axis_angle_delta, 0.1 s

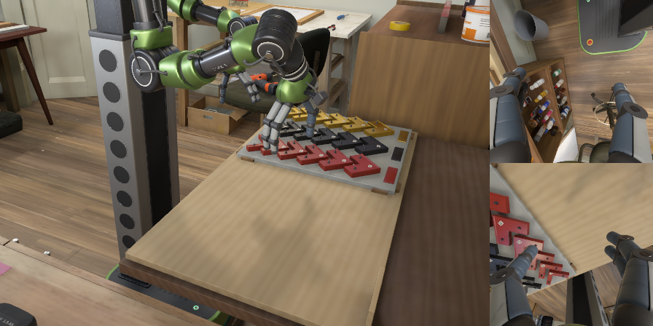R 467 -237 1028, 0 0 -100, -43 -90 0, 104, tips 0 -61 145, 12 60 147, -12 59 147. L 136 202 917, 26 -10 -96, -94 22 -27, 126, tips 0 75 145, 12 -74 147, -12 -74 147. Base. Camera 713 -1052 1420, -35 81 -48, 91 41 3

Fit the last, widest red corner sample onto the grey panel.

done
